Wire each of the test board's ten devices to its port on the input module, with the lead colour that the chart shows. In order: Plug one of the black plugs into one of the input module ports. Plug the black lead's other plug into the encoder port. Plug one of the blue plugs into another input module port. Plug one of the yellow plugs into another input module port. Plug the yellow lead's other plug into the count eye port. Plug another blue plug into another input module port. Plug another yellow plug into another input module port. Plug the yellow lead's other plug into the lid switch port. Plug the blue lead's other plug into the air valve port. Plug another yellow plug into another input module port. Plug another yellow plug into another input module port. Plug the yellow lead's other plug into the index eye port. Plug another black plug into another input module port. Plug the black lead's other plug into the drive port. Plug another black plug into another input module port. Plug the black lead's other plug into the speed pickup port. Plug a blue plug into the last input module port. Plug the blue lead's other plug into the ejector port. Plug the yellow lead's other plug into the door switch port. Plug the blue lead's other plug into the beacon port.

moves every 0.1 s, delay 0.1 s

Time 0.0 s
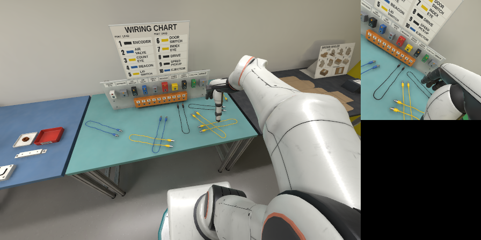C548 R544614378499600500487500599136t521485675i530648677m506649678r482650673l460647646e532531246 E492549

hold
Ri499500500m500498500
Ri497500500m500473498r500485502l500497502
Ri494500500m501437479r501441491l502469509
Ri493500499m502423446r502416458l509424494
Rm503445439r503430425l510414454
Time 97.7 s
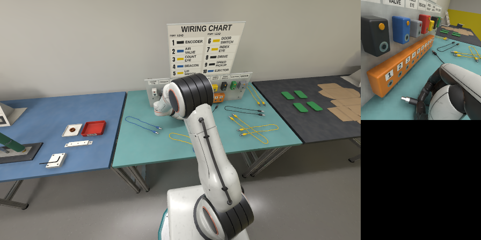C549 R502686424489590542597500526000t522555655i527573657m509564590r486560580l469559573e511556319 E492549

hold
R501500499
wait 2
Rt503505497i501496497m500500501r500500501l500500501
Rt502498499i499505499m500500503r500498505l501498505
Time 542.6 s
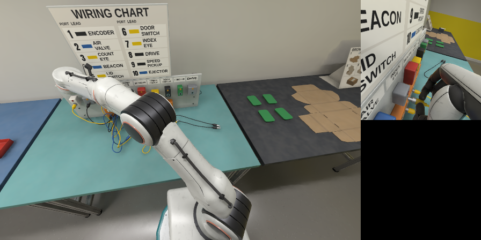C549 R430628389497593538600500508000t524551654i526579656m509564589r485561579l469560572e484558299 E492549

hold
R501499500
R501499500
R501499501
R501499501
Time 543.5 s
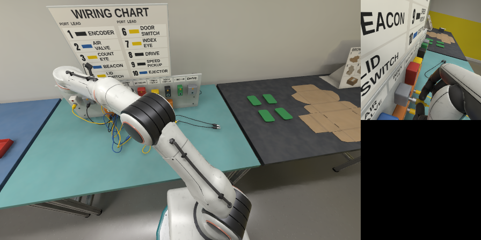C549 R430628390497592538600500508000t524551654i526579656m509564589r485561579l469560572e484559300 E492549

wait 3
R501499501
hold
R501499501
R501499502
hold
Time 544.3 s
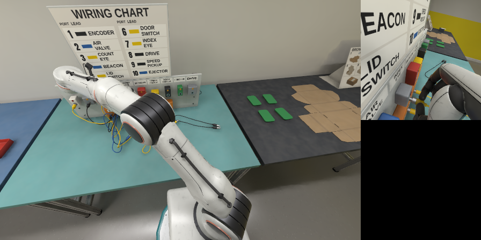C549 R430628390497593538600500508000t524551654i526579656m509564589r485561579l469560572e484560301 E492549

R501499502
hold
R501499501
hold
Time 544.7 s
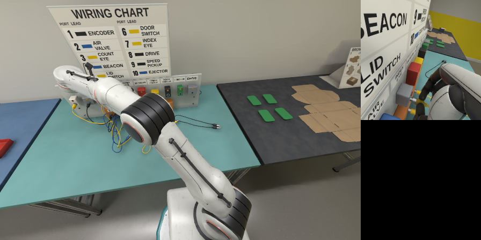C549 R430628391497593538600500508000t524551654i526579656m509564589r485561579l469560572e483560301 E492549

hold
R501499499
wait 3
R501499500t501506498i501495498
R502498500t500501500i500499500
R502498501t500499500i500501500
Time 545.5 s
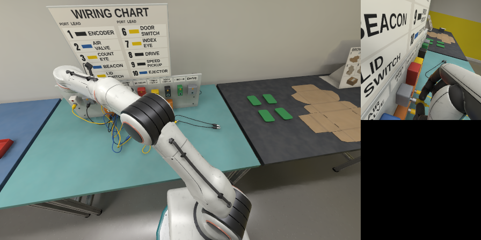C549 R430628391497593538600500508000t524551655i526579656m509564589r485561579l469560572e483560301 E492549

Rt500498500i500502500
Rt500497499i500502499
Rt500497500i499503500
Rt500496500i499505500m500499505r500498503l501498503
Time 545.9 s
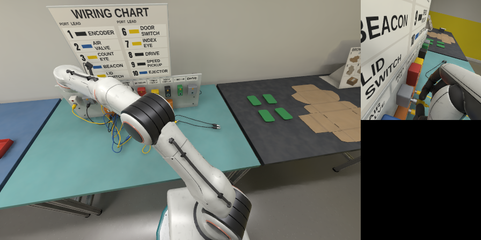C549 R430627391497592538600500508002t524549654i526581656m509564589r485561579l469560572e483560301 E492549

Rt500498500m500499508r500499505l500498504
Rm500499508r501496507l501497508
Ri500501500m499500509r500498508l500499505
Rm500500503r500500506l500500504
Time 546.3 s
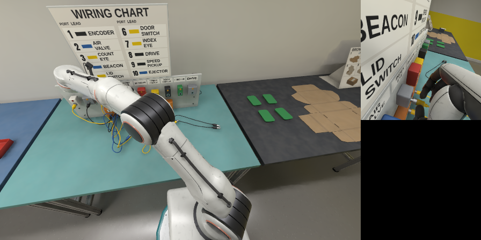C549 R430627391497593538600500508007t524546654i525586656m509562596r486558584l469557577e483560301 E492549

Rm500500503r500501505l500500502
R501499498500499501500m500500503r500500503l501500502
R502500496500498501500m500499505r500500503l501500502
R503500495500498501500m500500503r500500502l501500502
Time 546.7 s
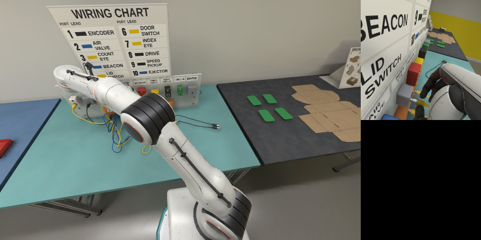C549 R430628391496592538600500509007t524546654i525587657m509562602r486557592l469557582e484559300 E492549

Rm500500502l500499502
R501499499500499500500
Rl501499501
R501499499
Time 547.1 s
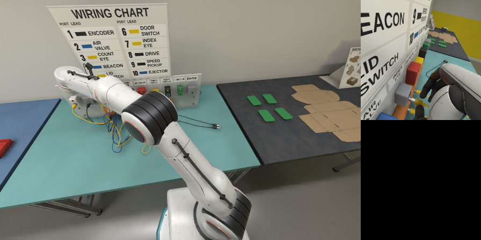C549 R430628390495593538599501511007t524546654i525587657m509561605r486557594l469556584e485558299 E492549

Rt501504500i501496500
Rt501505500i501495500
Ri500495500
Rt500503500i500495500
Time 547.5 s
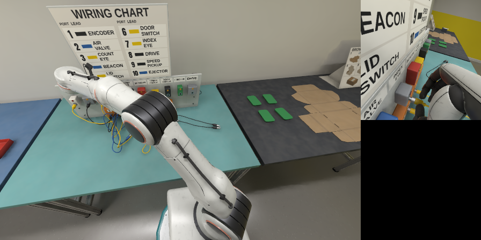C549 R430628390495593538599501511001t524550654i526583657m509561605r486557594l470556584e485558299 E492549

Rt500498500i500495500
Rt501502498i501496497m500500499r500500499l500500499
Rt501509495i502492494m500500496r500500496l500500497
Rt502515493i503488492m500500495l501500496
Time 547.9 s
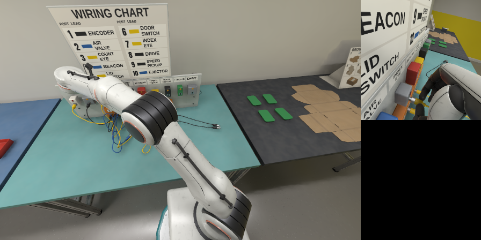C549 R430628390495593538599501511000t525550654i526579656m509561604r486557593l470556584e485558299 E492549

Rm500500495r500500496l501501496
Rt501512495i501489495m500500495r500500496l501501496
Rt500507497i500493497m500500496r500500496
Ri500494497m500500496r500501496l500501497
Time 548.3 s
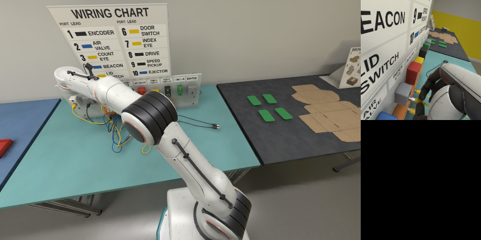C549 R430628390495593538599501511000t525551654i526579656m509562597r486557588l470557579e485558299 E492549

Rt501507497m500500496r500501496l500501497
Rm500500496r499501496l500501497
Rm500501496r499501496l500501497
Ri501494497m500501497l500501497
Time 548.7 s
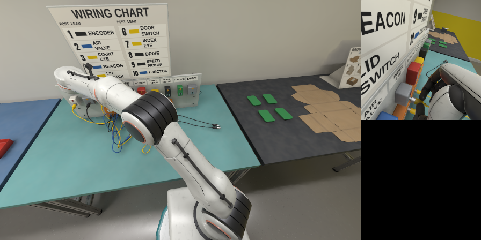C549 R430628390495593538599501511000t524551654i526579656m509562592r486558583l470558575e485558299 E492549

Rm500502498r500502498l500501498
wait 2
Rm500501499r499502499
R501499501
R501498502
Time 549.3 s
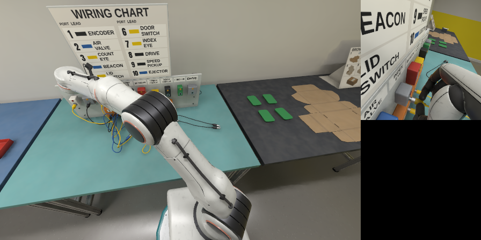C549 R430628390495593537599501511000t524551654i526580656m509564589r485561580l469559572e485558299 E492549

R501498503t501508497i501493497
R501497503t502510496i502491496
R501498504t502512495i502490495
R501498505t503513494i502488493
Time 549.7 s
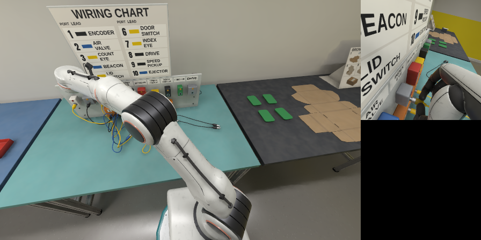C549 R430628391495593537599501511000t523551654i526580656m509565589r485561580l469559572e485558300 E492549

R501498505t504515493i503486492
R501498505t504516492i503484491
R501498505
R501498506t505516492
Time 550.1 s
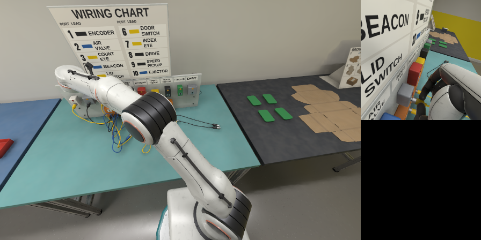C549 R430627392495593537599501511000t522552654i526580656m509565589r485561580l469559572e484559301 E492549

R501498506
R501498506
R501498506
R501499506
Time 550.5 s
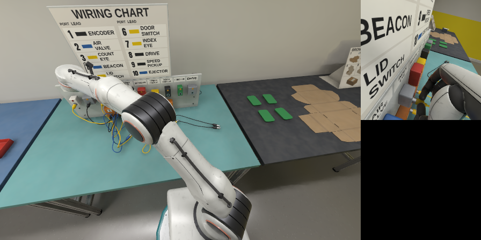C549 R430627393495593537599501511000t522552654i526580657m509565589r485561580l469559572e484560301 E492549

R501499507
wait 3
R501499506
hold
hold
R501499504
R502499501
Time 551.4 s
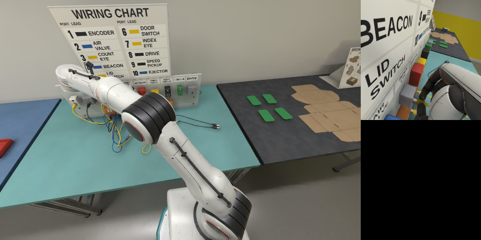C549 R429627393495593538599501511000t522552653i526580657m509565589r485561580l469559572e484560302 E492549

R502499500
R502499498
R502499498
R502498498t503516493
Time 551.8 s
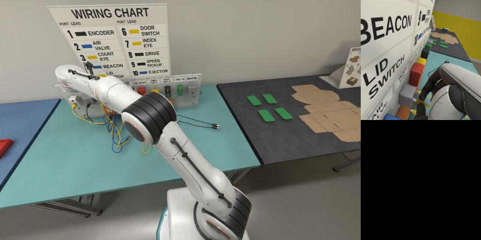C549 R430627392495592538599501512000t523551654i526579656m509564589r485561580l469559572e484559301 E492549

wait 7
R501499499
hold
hold
hold
Rt502510495i502490494
Rt500502499i500498499
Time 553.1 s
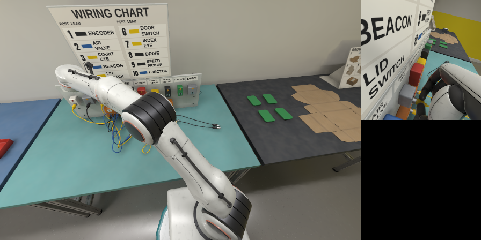C549 R430627392495593538599501511000t523551654i526579657m509564589r485561580l469559572e484559301 E492549

Rt500499500i500501500
Rt500498500i500502500
Rt500498500i500502500
Rt500497500i499503500
Rt501492500i499509499m500499505r500498503l501498503
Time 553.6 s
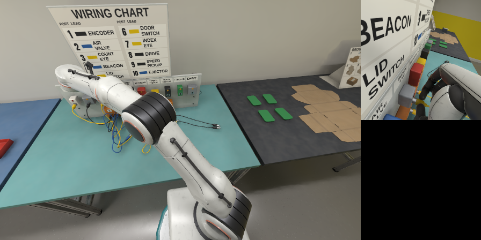C549 R430627392495593538599501511003t522549654i526582657m509564589r485561580l469559572e484559301 E492549

Ri499509500m500497510r501496505l500499505
Rt501496501i499506500m500497510r501496506l501496506
Rm499499510r500499508l501498507
Rt501501500m499500507r500500506l500500504
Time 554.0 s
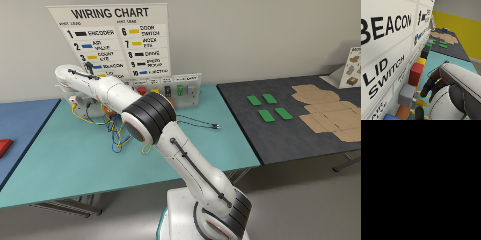C549 R430627392495593538599501511012t524542655i524591657m509561600r486557587l470555579e484559301 E492549

Rm500500503r500501505l500501504
Rm500501502r500500503l501500503
Rr500500503l501500502
Rl501499502
Rm500500501
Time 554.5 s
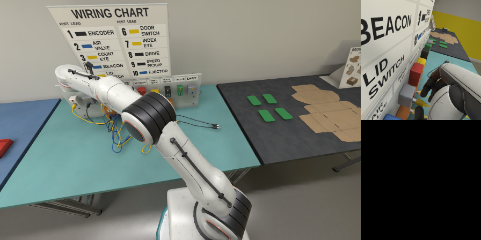C549 R430627392495593538599501511012t524543654i524591657m509562605r486557594l470555585e484559301 E492549

hold
hold
R503488494
R505479488
R514478478500503501500
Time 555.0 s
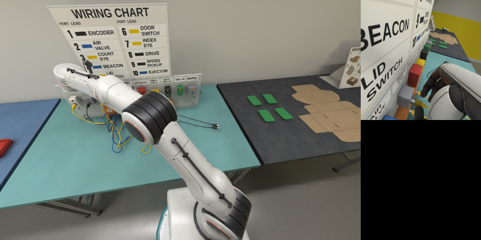C549 R430622392495592538599501510012t524543654i524591657m509562605r486557594l470555585e485556301 E492549

R525486471500505501500
R533488468500506501500
R537489467500508501500
R538490469499509501500
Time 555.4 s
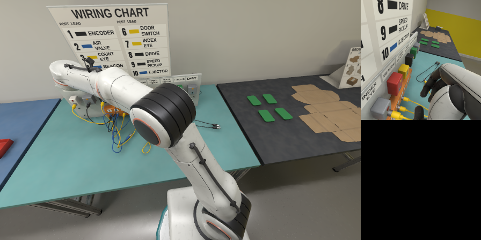C549 R443617377496592539600504502012t524543654i524591657m509562605r486557594l470555585e498545290 E492549

R538492471499509500500
R540496476499512500500
R543500482499515500500
R544503490499516500500
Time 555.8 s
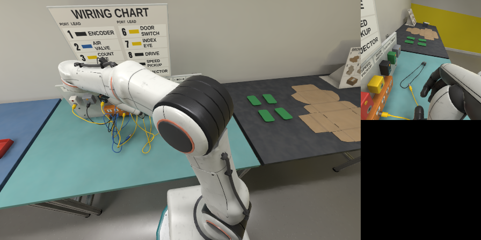C549 R460616367500592540599506486012t524543654i524591657m509562605r486557594l470555585e510538283 E492549

R544505495499517500500
R543506496499518500500
R543506495500518501500
R542505494500518501500
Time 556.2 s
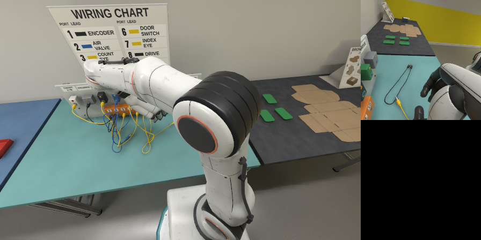C549 R479618365508592539592508462012t524543654i524591657m509562605r486557594l470555585e517536281 E492549

R543504494500517500500
R543503495499517500500
R543503497499518500500
R543504498500518500500
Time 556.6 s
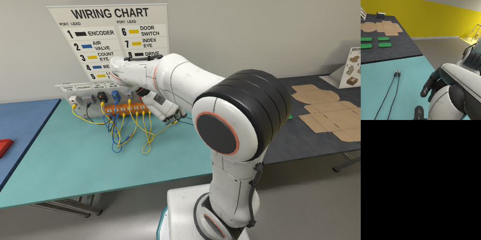C549 R498620362516592535579509439012t524543654i524591657m509562605r486557594l470555585e523534280 E492549

R543506499500517500500
R542507502500517500500
R541509506500517500500
R540510507499517499500
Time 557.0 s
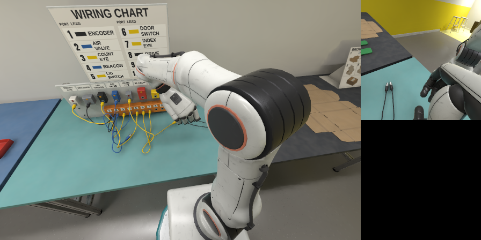C548 R514622368524592531560511421012t524543654i524591657m509562605r486557594l470555585e523532286 E492549

R540510507499517499500
R541510508500517499500
R541511507500517500500
R540511506500516500500
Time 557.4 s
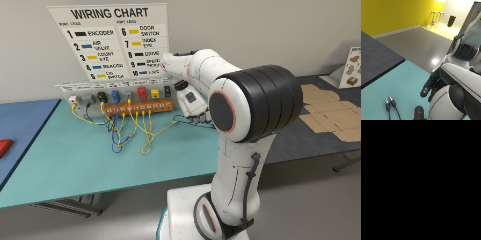C548 R532627371531592522537509408012t524543654i524591657m509562605r486557594l470555585e525534293 E492549

R540509506500516499500
R531506505501513499500
R521504503501508500500
R510501501500503500500
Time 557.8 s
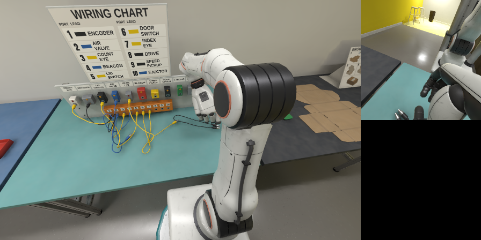C548 R545630373535593516519510402012t524543654i524591657m509562605r486557594l470555585e528536298 E492549

R503500500500501499500
R500499499
R500499499
hold
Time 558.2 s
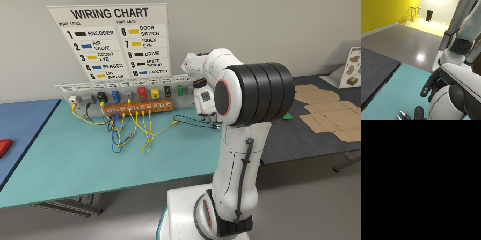C548 R546630373536592515518509402012t524543654i524591657m509562605r486557594l470555585e528536299 E492549

hold
hold
R500500500
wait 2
R500499499
hold
R500501499
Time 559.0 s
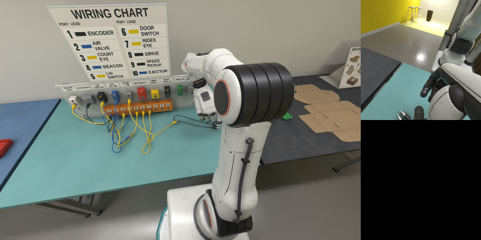C548 R546630373536592515518509402012t524543654i524591657m509562605r486557594l470555585e528536299 E492549

R501508499e500508499
R501516499e500517499
R500522499e500522500
R500525499e500521501
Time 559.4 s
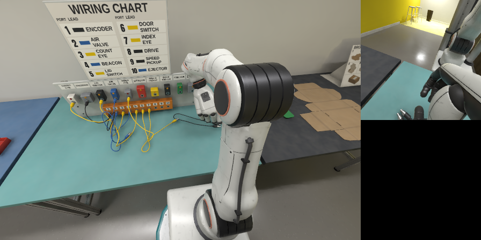C549 R544633368536592515518509402012t524543654i524591657m509562605r486557594l470555585e526538295 E492549

R501524499e500520501
R501520500e500520500
R500518499e500520499
R500519499e500520499
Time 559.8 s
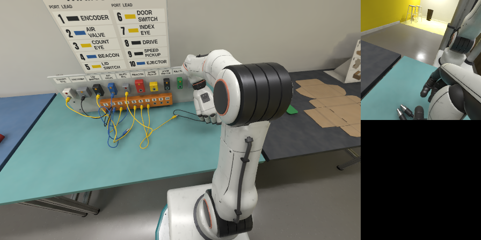C549 R551637374536592515519509402012t524543654i524591657m509562605r486557594l470555585e533541301 E492549

R500516499e500519498
R501509500e500515498
R501501500
hold
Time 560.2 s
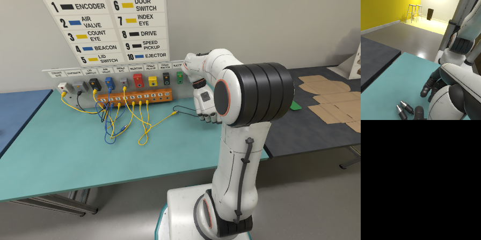C549 R546633369535592516519509402012t524543654i524591657m509562605r486557594l470555585e529539295 E492549

hold
hold
R500500499
R500501499
R501503501500501500500
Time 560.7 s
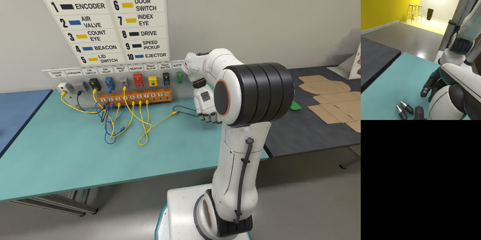C549 R546633369535592516519509402012t524543654i524591657m509562605r486557594l470555585e529539295 E492549

R501505501501502500500
R501505501501502500500
R501505500500502500500
R502505501500502500500
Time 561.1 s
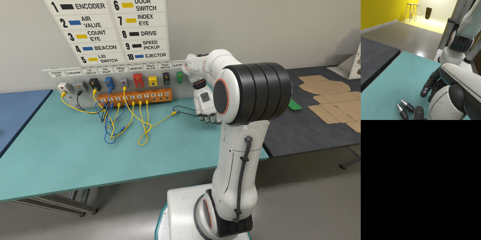C549 R546635370536592515516510402012t524543654i524591657m509562605r486557594l470555585e529539297 E492549

R502505501500502500500
R501505501
R501505502501501500500
R501505501501502500500
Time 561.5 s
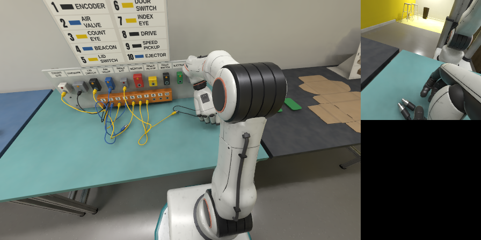C549 R547638371537592514514510401012t524543654i524591657m509562605r486557594l470555585e529540299 E492549

R501505500
R501505500500501501500
R501505500
R501505500500501500500
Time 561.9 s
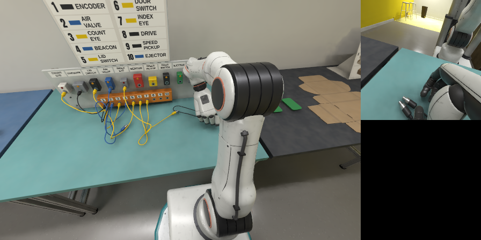C549 R547640371537592514511510401012t524543654i524591657m509562605r486557594l470555585e529541301 E492549

R500505498499501500500
R499505497499501500500
R500504496500502500500
R500502495500502500500
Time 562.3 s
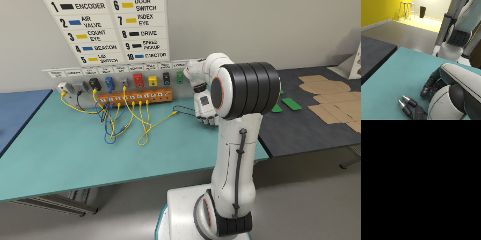C549 R547643371537592512510509401012t524543654i524591657m509562605r486557594l470555585e529542302 E492549

R501500494500502500500
R501499493499502500500
R501499493499502500500
R501499494500502500500
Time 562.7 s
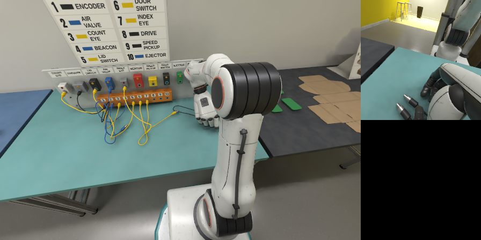C549 R547643368538592510506508401012t524543654i524591657m509562605r486557594l470555585e529541301 E492549

R501500494500503500500
R501500494
R501499494499503500500
R501499494499503501500
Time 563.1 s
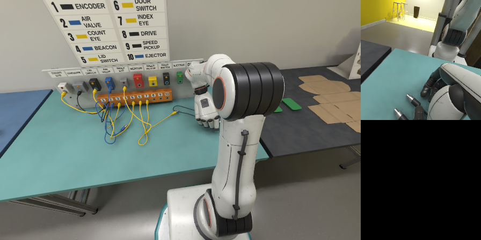C549 R547643366538592508503508400012t524543654i524591657m509562605r486557594l470555585e530541300 E492549

R501499495499503501500
R501499494499503500500
R501499494499503500500
R501499495499503500500
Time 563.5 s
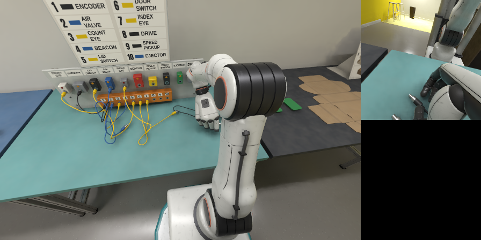C549 R548643363538592505498506400012t524543654i524591657m509562605r486557594l470555585e530541300 E492549

R502500495499504500500
R502500495499503500500
R501500494499503500500
R501500494499503500500
